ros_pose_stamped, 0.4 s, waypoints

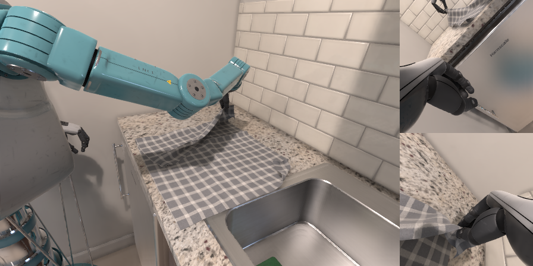R 622 -474 1002, 18 -13 -97, 81 58 7, 0, tips 15 38 124, 21 51 126, 5 52 126. L 308 32 861, 12 -13 -98, -66 73 -18, 10, tips 15 -34 124, 21 -59 125, 4 -60 125. Camera -243 -619 1324, 85 25 -46, 30 -95 5
right_pose: {position: {x: 0.6221, y: -0.4735, z: 1.0021}, orientation: {x: 0.460, y: 0.881, z: -0.018, w: 0.110}}
right_gripper: {position: 0.0000}
right_thumb: {thumb_x: 0.0146, thumb_y: 0.0384, thumb_z: 0.1245}
right_index: {index_x: 0.0206, index_y: 0.0510, index_z: 0.1255}
right_middle: {middle_x: 0.0048, middle_y: 0.0521, middle_z: 0.1258}
left_pose: {position: {x: 0.3076, y: 0.0317, z: 0.8605}, orientation: {x: -0.357, y: 0.930, z: -0.083, w: 0.031}}
left_gripper: {position: 0.0098}
left_thumb: {thumb_x: 0.0151, thumb_y: -0.0344, thumb_z: 0.1242}
left_index: {index_x: 0.0208, index_y: -0.0589, index_z: 0.1254}
left_middle: {middle_x: 0.0042, middle_y: -0.0595, middle_z: 0.1249}

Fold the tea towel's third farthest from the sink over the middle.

right_pose: {position: {x: 0.6165, y: -0.4820, z: 0.9995}, orientation: {x: 0.458, y: 0.882, z: -0.018, w: 0.111}}
right_thumb: {thumb_x: 0.0184, thumb_y: 0.0696, thumb_z: 0.1097}
right_index: {index_x: 0.0192, index_y: 0.0310, index_z: 0.1156}
right_middle: {middle_x: 0.0049, middle_y: 0.0410, middle_z: 0.1197}
left_pose: {position: {x: 0.3072, y: 0.0316, z: 0.8604}, orientation: {x: -0.357, y: 0.930, z: -0.083, w: 0.031}}
left_gripper: {position: 0.0099}
left_thumb: {thumb_x: 0.0152, thumb_y: -0.0345, thumb_z: 0.1242}
left_index: {index_x: 0.0210, index_y: -0.0587, index_z: 0.1252}
left_middle: {middle_x: 0.0043, middle_y: -0.0597, middle_z: 0.1250}
